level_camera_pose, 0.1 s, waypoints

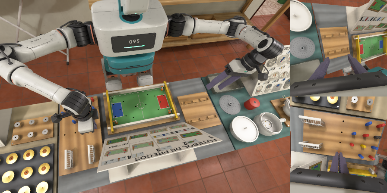R -183 701 196, -1 100 0, -23 0 97, 3. L 401 608 385, -33 94 -8, -92 -34 -22, 76. Base. Camera 747, 7 89 46, 100 -8 0
R454675299499600500477500597003 L600652346467594492408466478076 B500500500

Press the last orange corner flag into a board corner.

R455666299500600500477500597000 L600652346468594492408467478076
